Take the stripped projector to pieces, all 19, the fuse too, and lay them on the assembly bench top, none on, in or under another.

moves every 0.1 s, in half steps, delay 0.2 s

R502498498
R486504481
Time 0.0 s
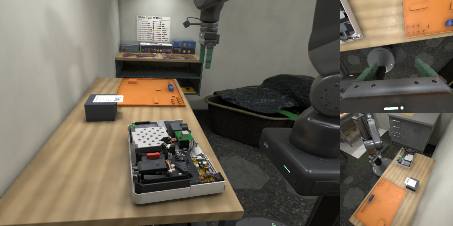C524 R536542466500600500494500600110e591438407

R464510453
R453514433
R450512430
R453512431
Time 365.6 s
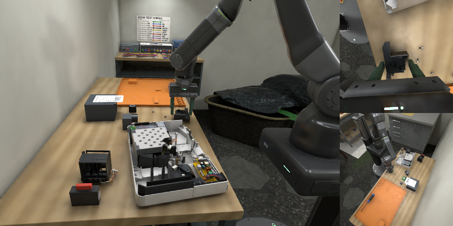C524 R514591448500600500400500493067e555456414

hold
R502488498
R502476500500500500494
R507478510
R512488523
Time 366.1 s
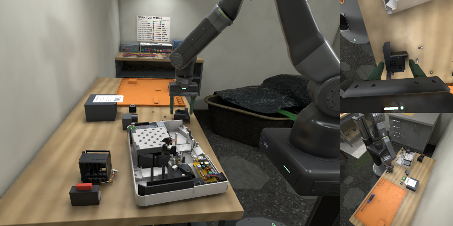C524 R514589448500600500400500493071e556456413

R510494531
R511498533
R510500527500500500494
R510502521
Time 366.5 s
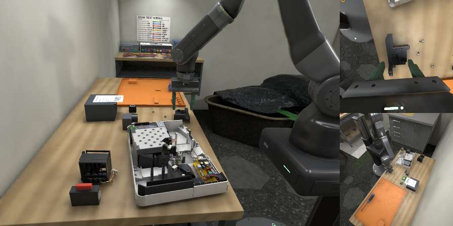C524 R516587453500600500400500494065e558454415

R505500510502500500494
hold
R502498498500500500494
hold
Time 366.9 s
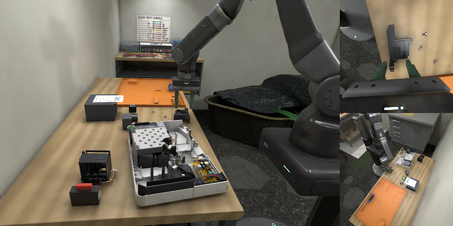C524 R517587457500600500400500493053e558455418

R502498500500500500494
hold
R502498498500500500494
hold
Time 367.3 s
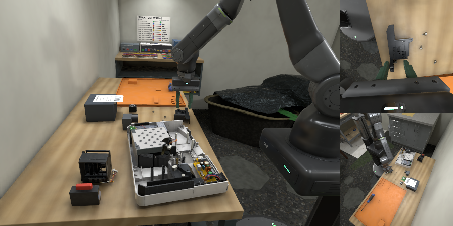C524 R517587457500600500400500494041e558455418

R502500498500500500494
hold
R502498498500500502494
hold
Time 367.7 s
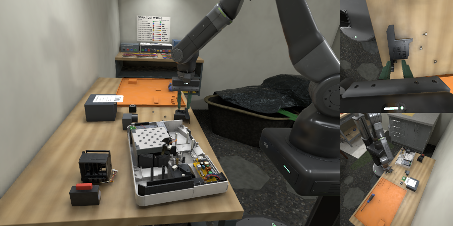C524 R517587457501600499400501494029e558455418

R502498500500498500497
R502500502496488498500
R500500502490478497497
R500500502488474497500
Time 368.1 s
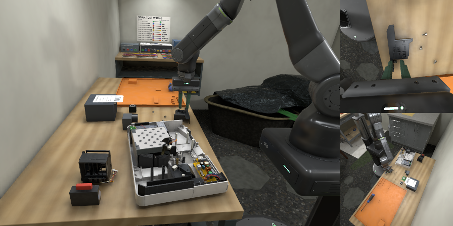C524 R517587457500600499400500492020e558455418

R502500502488472499500
R502500502488472499500
R502502504490474497500
R504506502492482497500
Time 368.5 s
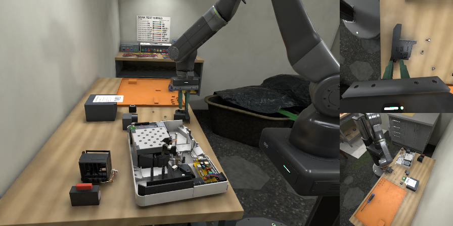C524 R517588458503599490404500472017e557457421

R504506500494488498503
hold
R502500498
hold
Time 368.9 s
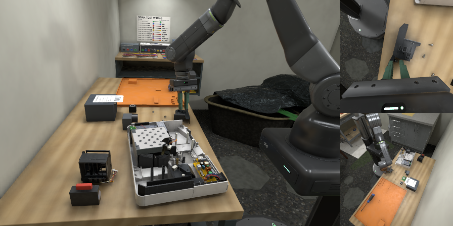C524 R517589459507599485409500460017e555460424

R502498498500500500497
hold
hold
R502498500
R502500502502500500506
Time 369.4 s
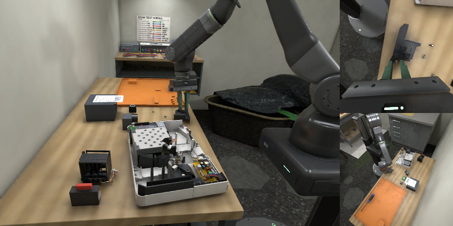C524 R517589458507599485409500460020e555460424

R502502502
R502502498
R502502498
hold
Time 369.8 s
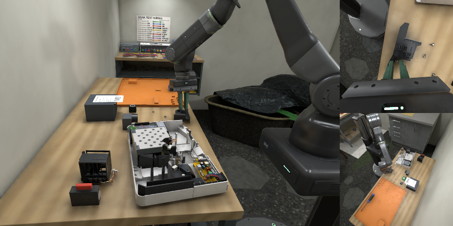C524 R517590459507599486409501460016e555460425

R502500500500500502503
hold
R502498498500500500496
hold
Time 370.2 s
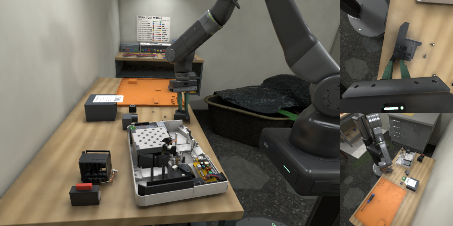C524 R517590459506599486409500460019e555461425

hold
R502498498500500500506
hold
hold
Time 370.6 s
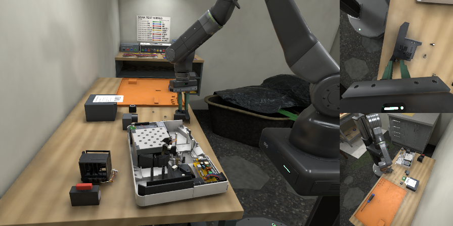C524 R517590459507599486409500460016e555461425

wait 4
R502500498
hold
hold
hold
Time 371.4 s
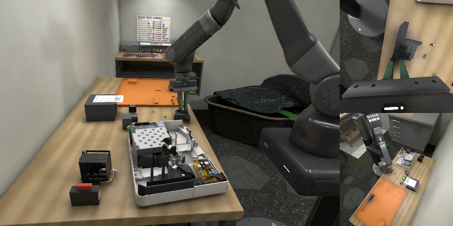C524 R517590459507599485409500460015e554461425

R502498498500500500497
hold
hold
hold
R504500498500500502497
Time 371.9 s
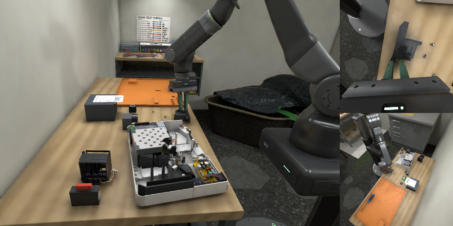C524 R517590459507599485409500460013e554461425

hold
R502498498500500500497
hold
hold
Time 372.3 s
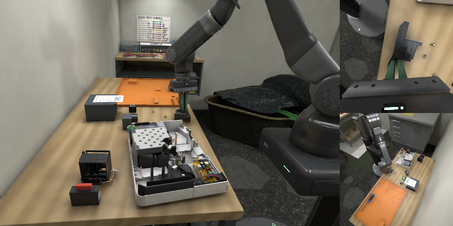C524 R517590459506599485409500459001e555461425

hold
hold
hold
R502494498
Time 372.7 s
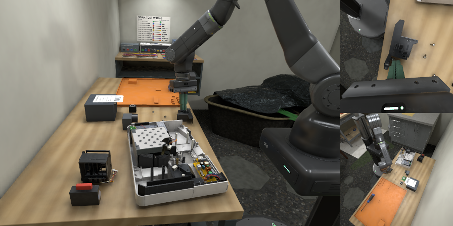C524 R517590459507599485409500459001e555461425

R502490498500500500509
R500488498
R500486498500500500519
R502490498
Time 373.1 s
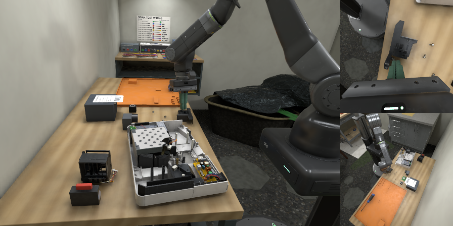C524 R517590459507599485409500459001e555460425

hold
R504498500
hold
R502498498
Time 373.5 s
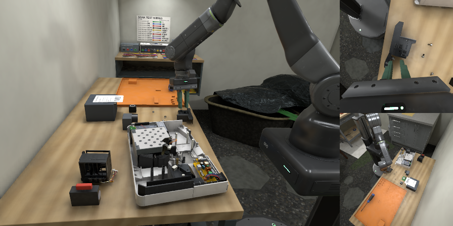C524 R517588459507599485409500459020e556460424

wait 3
R506500498501498492497
R510502497501496482500
R512504497500496478500
R510502497500496478500
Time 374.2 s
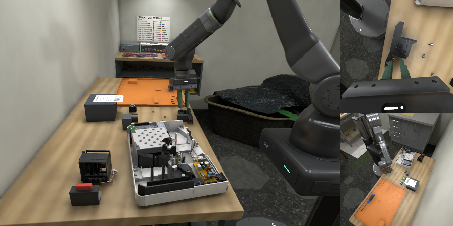C524 R517588459509599486409502459020e555460424

R508504497501496482500
R504504498501498488500
R504502498
hold
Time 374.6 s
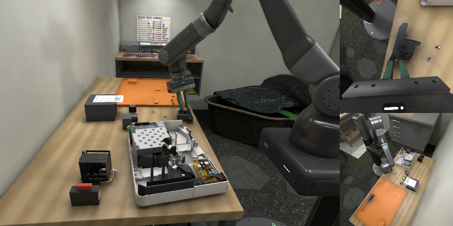C524 R519589459525596486412517456017e550464424

R502498500500500500503
hold
hold
R502498498500500500497
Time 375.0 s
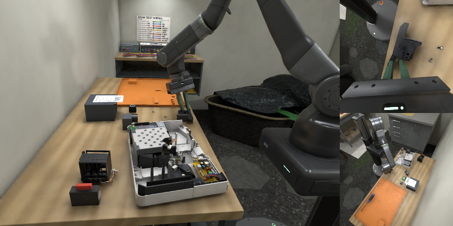C524 R519589459527595486412519456017e549465424

hold
hold
R500486498504500502505
R500474496508502505514
R499472492517504509511
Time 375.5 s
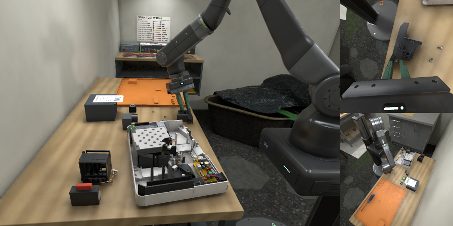C524 R519590459528595486412519456017e549465424

R499480488525506512525
R499490484529508514500
R501494482529508514531
R499496484529508514500
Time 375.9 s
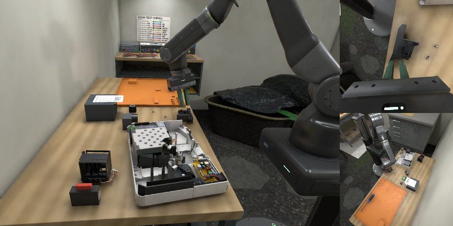C524 R519585458521598497410519461023e554459419

R499494482529508514540
R499496482529508514524
R497496482529508514517
R499496482529508514500
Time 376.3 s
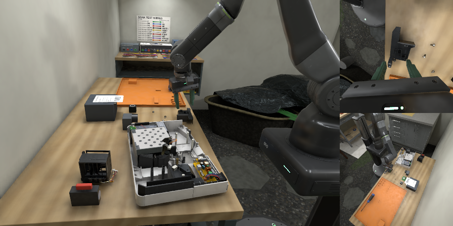C524 R518584455513598515406517470055e557454410

R499498482529508514500
R499500482529508514500
R499500484527508514500
R501504484527508516500
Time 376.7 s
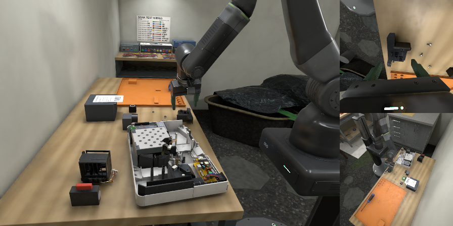C524 R517583450504592539403513480082e557452404

R501508486529508516500
R501510488529508514500
R501510488527508514500
R503514484517504509500
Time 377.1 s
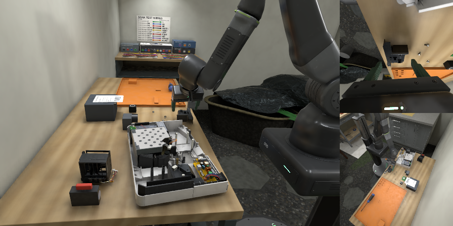C524 R517585447497582557401506488082e554454401

R503514484506502504500
R503508492
R504502496
hold
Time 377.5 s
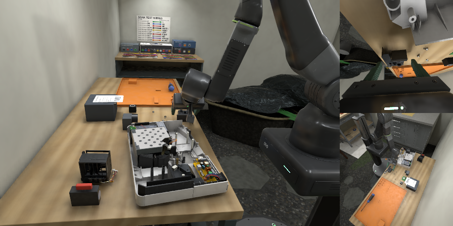C524 R517588444495573568400501492082e548459399

hold
R502506498500500502494
R502512496500500502489
R502514496
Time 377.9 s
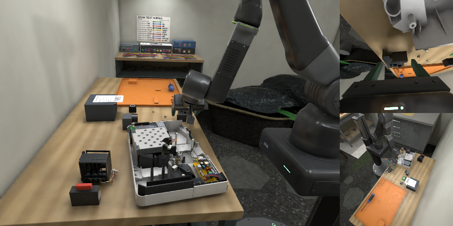C524 R517588443495573568400501492082e547459398

R502512496
hold
R504502498
hold
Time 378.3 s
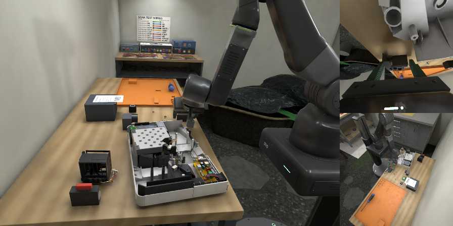C524 R517591442494573568400500492071e545461399

hold
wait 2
R500498500500500500495
hold
hold
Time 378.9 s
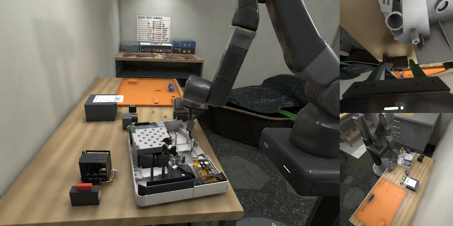C524 R517592442494573568400500492071e545462399

hold
R504498500500500500495
hold
R502498500500500500495
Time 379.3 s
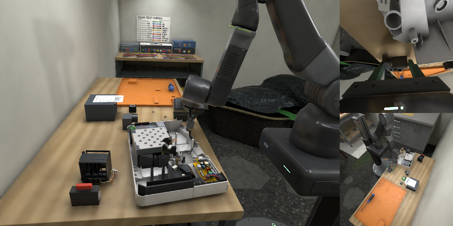C524 R517591442494573568400500492064e545462399

hold
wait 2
R500486500494500500500
R500474500488500499500
R500474502480500498500
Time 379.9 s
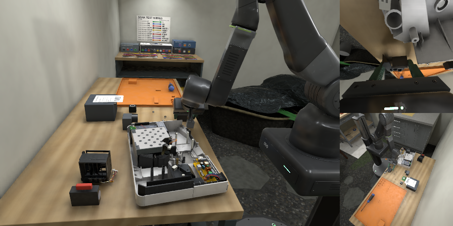C524 R517591442495573568400500492064e545461399

R500480502474500498500
R500478502470500498500
R500474502470500498500
R498474500470502498500
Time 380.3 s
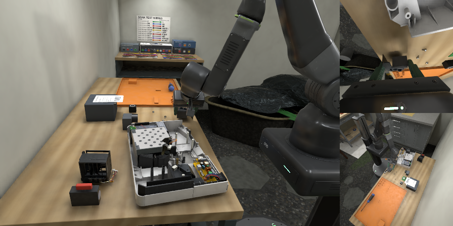C524 R517587443496582556400500492064e553455400

R498474500470502496500
R498476500470500496500
R500476500470500496500
R500480500470500496500
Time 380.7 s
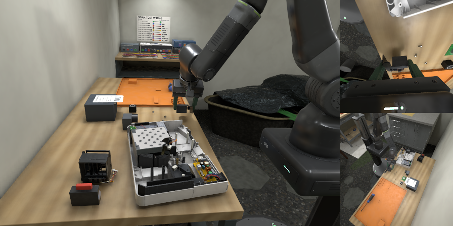C524 R516581443497593536400500493064e561449401

R498482500470500498500
R498482502470500498500
R498480502468500496500
R498484502468500496500
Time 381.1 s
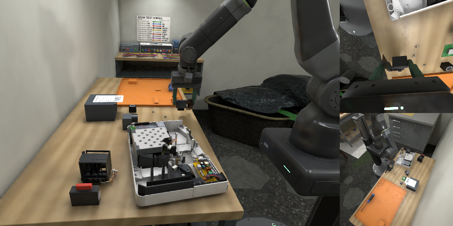C524 R515577444499599513400500493064e565448404

R496486502470500498500
R496486500470500498500
R496486498470500498500
R494488500468500498500
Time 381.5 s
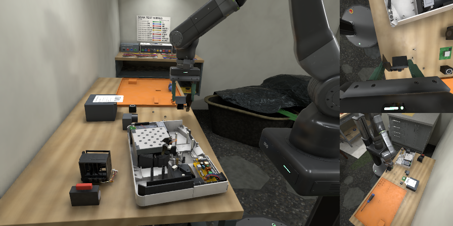C524 R514574444501599490400500493064e565449411

R496490500468500498500
R498492500470500498500
R498492500470500498500
R498494500470500498500
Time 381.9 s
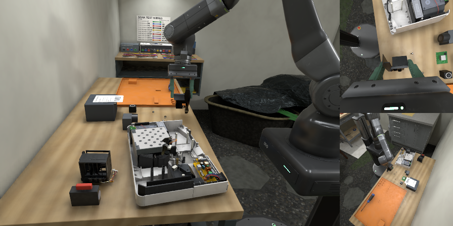C524 R513571444502594466400500493064e563453419

R498496500470500498500
R498498500470502496500
R498500500468502496500
R500502500468500498500
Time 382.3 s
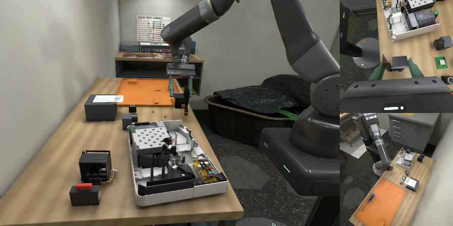C524 R512570445504584446400500493064e559458427

R500504500470500498500
R498504500470500498500
R498502502470500498500
R500504502470500498500
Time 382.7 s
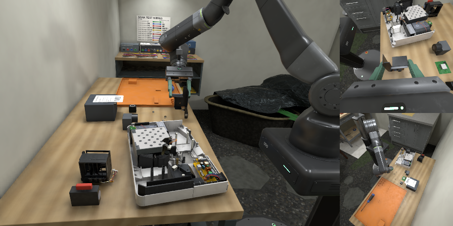C524 R511571445505569427400500493064e554467436

R500504500470500498500
R500506500468502498500
R502506502470502498500
R502504502482500499500
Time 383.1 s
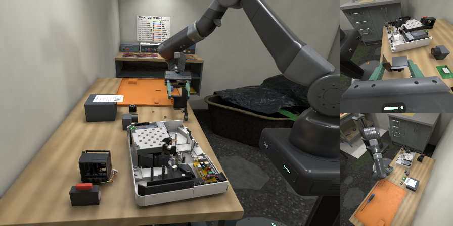C524 R511572446506550414400500493064e550477445

hold
hold
hold
hold
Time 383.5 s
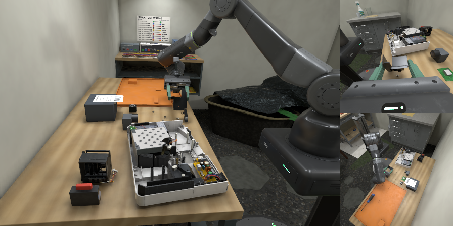C524 R510573447506537407400500493064e548484449

hold
hold
R504492498514500501500
R504486500528500502500
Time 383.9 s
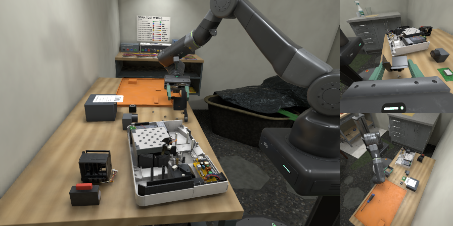C524 R510573447506537407400500493064e548484449

R504484500534500501500
R504486500532500502500
R504488498532500504500
R504492500534498503500
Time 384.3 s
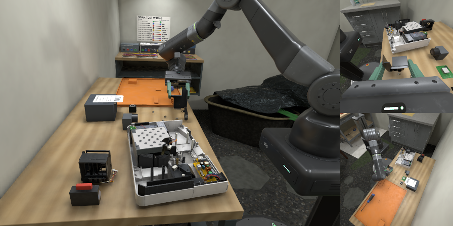C524 R511571447506552415400500494064e551476444

R504492502534498501500
R504492502532500502500
R506494502532500502500
R508498501532500502500
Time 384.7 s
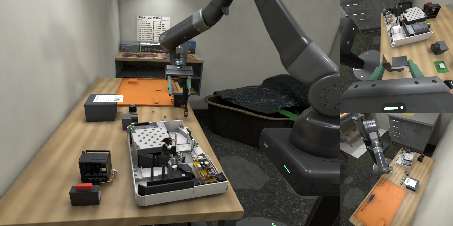C524 R511570447505572430400500493064e555465435

R508500501534500503500
R506500502534500503500
R506502502532500502500
R506504502532498502500
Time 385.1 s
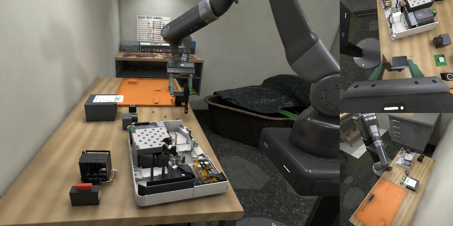C524 R512569448503587450400500493064e560457426

R506506502534498501500
R508508501534500501500
R508510501532500504500
R510512501532500504500
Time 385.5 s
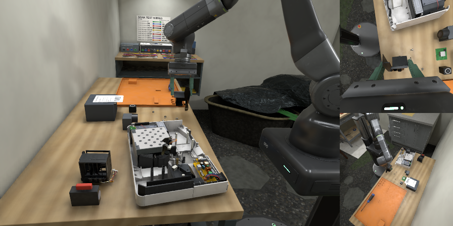C524 R513571449503596473400500492064e564452418

R510514501534500503500
R510516501534500501500
R508516501534500501500
R506516502532500504500
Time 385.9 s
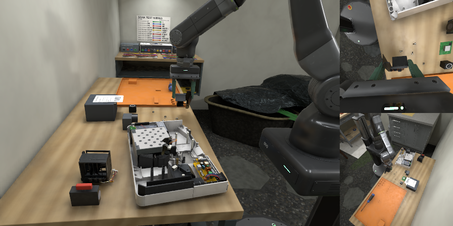C524 R515574449500600498400500492064e566449411

R506518502532500504500
R506520504534500503500
R504522502534500503500
R504522500532500502500
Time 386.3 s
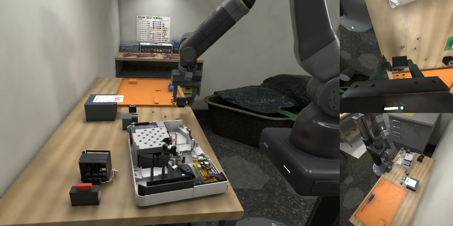C524 R516578450499597522400500493064e564448406

R504524502532500502500
R502524504532498504500
R502522504532498504500
R502518502532500504500
